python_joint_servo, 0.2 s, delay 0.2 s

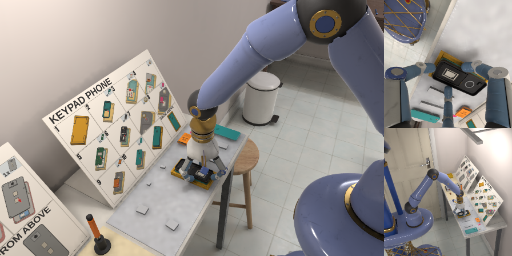R joints -12 38 -9 109 9 35 -3, 498 29 829, -1 -1 -100, 100 0 -1, 57, tips 0 -35 140, 33 19 141, -32 19 140. Torso joints 524. Base. Camera 264 512 1467, 37 -66 -65, -88 -48 -1
arm.servo_j([-0.201, 0.658, -0.164, 1.905, 0.162, 0.604, -0.059])
arm.gripper.move(0.057)
arm.move_thumb(0.000, -0.035, 0.140)
arm.move_index(0.033, 0.019, 0.141)
arm.move_middle(-0.032, 0.019, 0.140)
torso.move(0.524)
base.move(0.000, 0.000, 0.000)

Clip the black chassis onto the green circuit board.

arm.servo_j([-0.205, 0.639, -0.168, 1.905, 0.157, 0.622, -0.055])
arm.gripper.move(0.059)
arm.move_thumb(0.000, -0.037, 0.141)
arm.move_index(0.033, 0.019, 0.140)
arm.move_middle(-0.033, 0.019, 0.140)
